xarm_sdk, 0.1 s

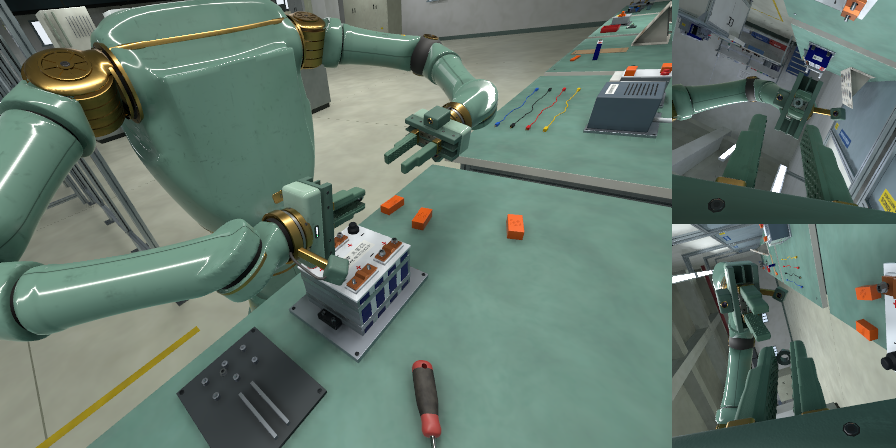R 405 -39 266, 1 99 -15, -2 -15 -99, 12. L 406 84 281, -23 -95 -19, 96 -19 -19, 30. Base. Camera 680 -335 504, -61 55 -57, 73 66 -15
right.set_servo_cartesian([405.4, -38.8, 266.2, -98.8, 0.8, -0.7])
right.set_gripper_position(95)
left.set_servo_cartesian([406.4, 84.1, 280.5, -135.4, 74.3, 122.3])
left.set_gripper_position(232)
base.move(0.0, 0.0, 0.0)

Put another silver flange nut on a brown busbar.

right.set_servo_cartesian([413.3, -20.8, 276.2, -92.3, 0.3, -0.6])
right.set_gripper_position(73)
left.set_servo_cartesian([408.2, 72.8, 279.7, -113.9, 73.1, 148.1])
left.set_gripper_position(193)
